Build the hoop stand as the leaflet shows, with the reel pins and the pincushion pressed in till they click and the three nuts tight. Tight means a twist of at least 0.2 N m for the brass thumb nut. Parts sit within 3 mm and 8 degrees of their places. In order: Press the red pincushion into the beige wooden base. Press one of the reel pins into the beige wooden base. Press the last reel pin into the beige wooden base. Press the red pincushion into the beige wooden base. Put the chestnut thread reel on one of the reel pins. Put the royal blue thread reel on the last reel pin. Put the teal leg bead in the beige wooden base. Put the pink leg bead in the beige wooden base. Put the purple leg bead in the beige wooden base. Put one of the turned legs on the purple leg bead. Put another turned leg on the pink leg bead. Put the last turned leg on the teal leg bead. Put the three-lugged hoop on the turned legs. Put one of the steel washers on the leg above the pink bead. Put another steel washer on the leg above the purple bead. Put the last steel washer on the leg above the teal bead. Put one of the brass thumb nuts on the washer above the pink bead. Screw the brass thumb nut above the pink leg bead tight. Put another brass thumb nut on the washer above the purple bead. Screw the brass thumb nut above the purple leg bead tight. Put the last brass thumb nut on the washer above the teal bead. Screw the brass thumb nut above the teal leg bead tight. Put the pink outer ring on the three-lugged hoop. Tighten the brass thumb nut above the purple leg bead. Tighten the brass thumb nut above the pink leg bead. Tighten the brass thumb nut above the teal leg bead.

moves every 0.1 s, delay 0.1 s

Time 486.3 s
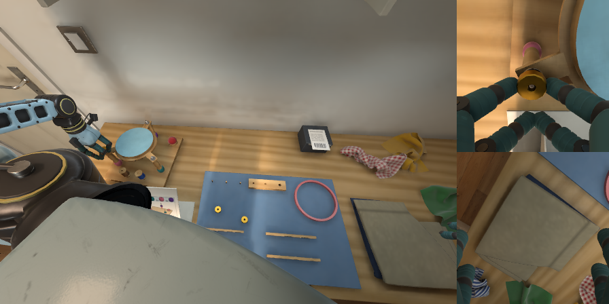C557 R635602250500600500449500586112t519434631i519566631m481566631r481434631e614546176 L378638339500600491599499489020t518517631i519481630m481496631r481507631e383543279 E529557

L496499500500521500500
L496499500500521500500
L496498500500521500500
L497499500501521500500
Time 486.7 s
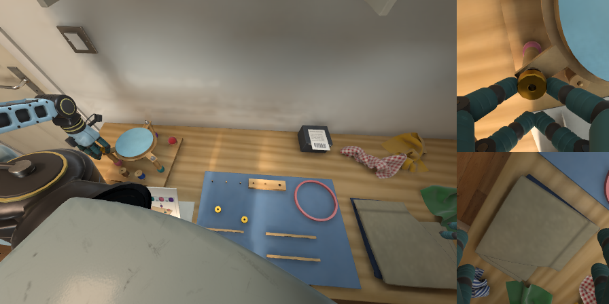C557 R635602250500600500449500586112t519434631i519566631m481566631r481434631e614546176 L376638339497600491593499463020t518517631i519481630m481496631r481507631e383543279 E529557

L497499500501521500500
L497499500500521500500e499503498
L497499501500521500500
L497499501500522500500
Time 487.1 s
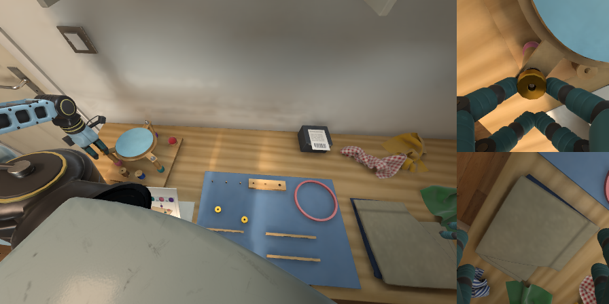C557 R635603250500600500449500586112t519434631i519566631m481566631r481434631e614546176 L375638339495600492580499440020t518517631i519481630m481496631r481507631e383544279 E529557

L497499501500522500500
L498499502500521500500
L498499502500521500500t500493497i500511496m500511494r500489494
L499499502501521500500t500496499i500506498m500507497r500493497
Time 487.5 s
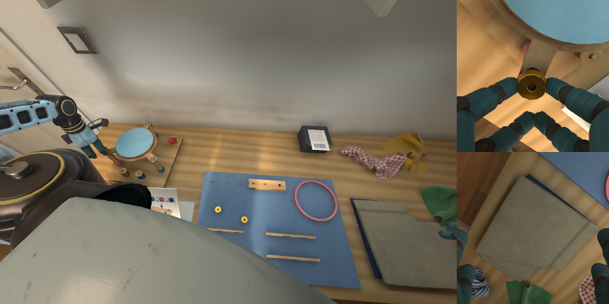C557 R635603250500600500449500586112t519434631i519566631m481566631r481434631e614546176 L374639340493600493561499421020t518517631i519481630m481496631r481507631e383544279 E529557

L499499502501521500500
L499499502500521500500
L499499502500521500500t500496499i500505499m500506498r500494498
L499499502500521500500
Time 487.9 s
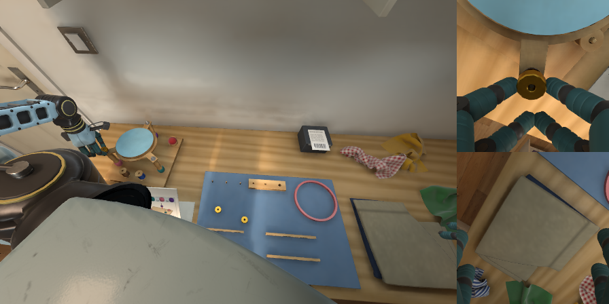C557 R635603250501600500449500586112t519434631i519566631m481566631r481434631e615546176 L373639341491600496538499407021t519517631i519480631m481496631r481508631e383544279 E529557

L499500502500521500500m500506497
L499500502500518500500i500506498
L500500502500514500500
hold
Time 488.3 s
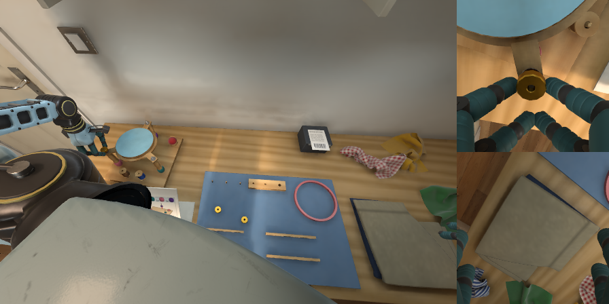C557 R635603250500600500449500586112t519434631i519566631m481566631r481434631e614546176 L372639342491600498514499401021t519517631i519480631m481496631r481508631e383544279 E529557

L500500500
hold
hold
L500499500500504500500e499503497
L500499500500509500500
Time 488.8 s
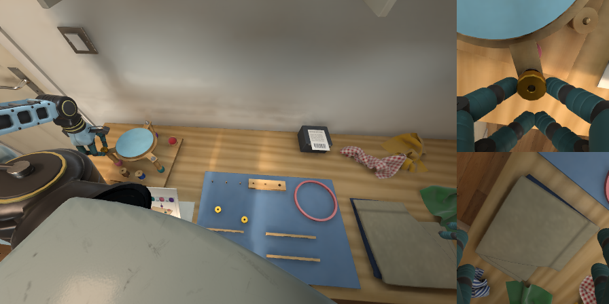C557 R635603250500600500449500586112t519434631i519566631m481566631r481434631e614546176 L372639343491600498510499400021t519517631i519480631m481496631r481508631e383544279 E529557

L500500501500514500500
L500500502500518500500
L500500502500521500500
L501500502500522500500
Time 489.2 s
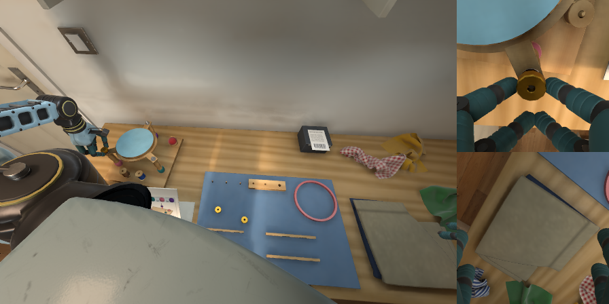C557 R635603250500600500449500586112t519434631i519566631m481566631r481434631e615546176 L372639343490600500494499400021t519517631i519480631m481496631r481508631e383545279 E529557

L501499502500522500500
L501499502500522500500
L501499503501522500500i500508498m500508497r500493497
L501499502501522500500
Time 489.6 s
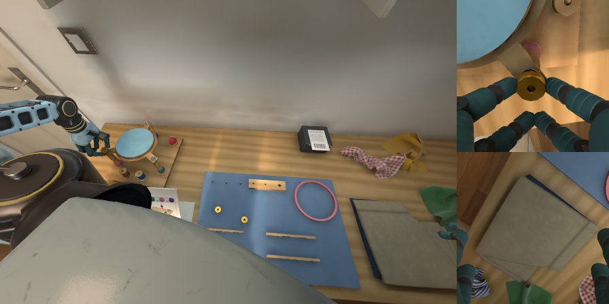C557 R635603250500600500449500586112t519434631i519566631m481566631r481434631e615546176 L372639345491600502467499405021t519517631i519480631m481496631r481508631e383545279 E529557

L502499502500522500500t500495499r500492497
L502500502500522500500t500496499i501506498m500507497r500493497
L503500502500522500500e500503499
L503500502500522500500e499504498
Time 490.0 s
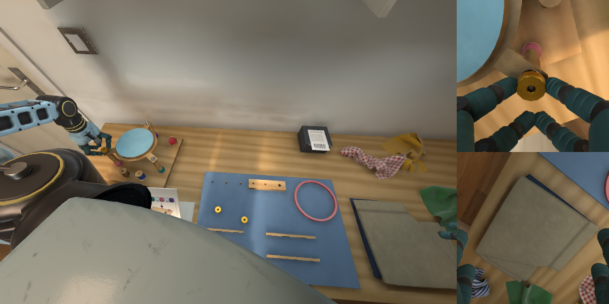C557 R635603250500600500449500586112t519434631i519566631m481566631r481434631e614546176 L372639346492600505443499418021t519517631i519480631m481496631r481508631e383544279 E529557

L503500501500522500500i501507498
L503500501500522500500t500494498i501509498m500509496r500491496
L503500501500522500500i501510497m500510495r500490496
L503499500500521500500t500493497i501512496m500512494r500488495
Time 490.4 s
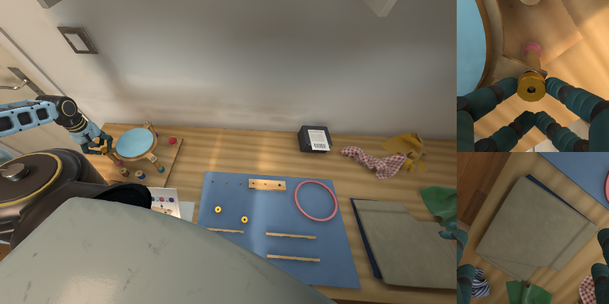C557 R635603250500600500449500586112t519434631i519566631m481566631r481434631e615546176 L373639347493600507422499437020t519517631i519480631m481496631r481508631e383545278 E529557

L503499500500521500500t500492497i501513496m500513493r500487494
L503499500500522500500t500491497i501515495m500514492r500486493
L503499500500522500500i501515495
L503498500500522500500i501514495
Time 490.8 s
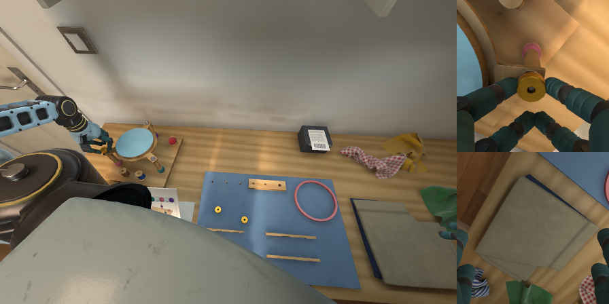C557 R635603250500600500449500586112t519434631i519566631m481566631r481434631e615546176 L374639348495600508408499460020t519516631i519481631m481496631r481508631e383545278 E529557

L503498500500522500500i501514495
L503499499500521500500
L502499499500518500500
L501499499500514500500
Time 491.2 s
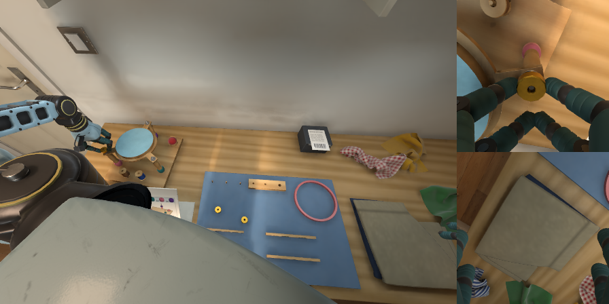C557 R635603250500600500449500586112t519434631i519566631m481566631r481434631e614546176 L375639349498600509401499487020t519517631i519481631m481496631r481507631e383545278 E529557

hold
hold
hold
hold
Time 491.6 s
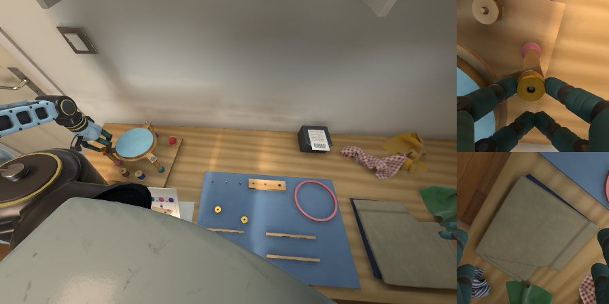C557 R635603250500600500449500586112t519434631i519566631m481566631r481434631e614546176 L376639349499600509400499499020t519516631i519480631m481496631r481508631e383545278 E529557

Lt500496499i500507498m500507497r500493497
Lt500501500i500501500m500499500r500499500
Lt500502500i500498500m500498500r500502500
L500499498t500504500i500496500m500496500r500504500
Lt500510500i500490500m500485500r500516500
L500499499t500508500i500490500m500482500
Lt500503500i500496500m500485500
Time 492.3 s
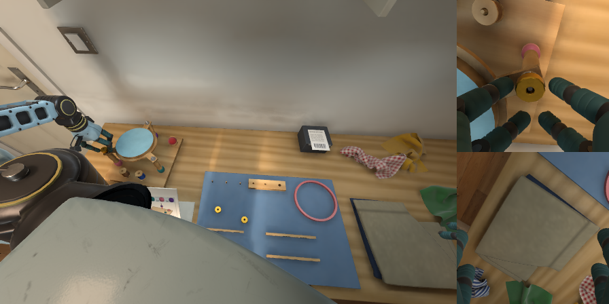C557 R635603250500600500449500586112t519434631i519566631m481566631r481434631e614546176 L376639349499600509400499499035t519524631i519473631m481487631r481517631e383545278 E529557

Li500503500
Lt500499500i500505500
Lr500501500
hold
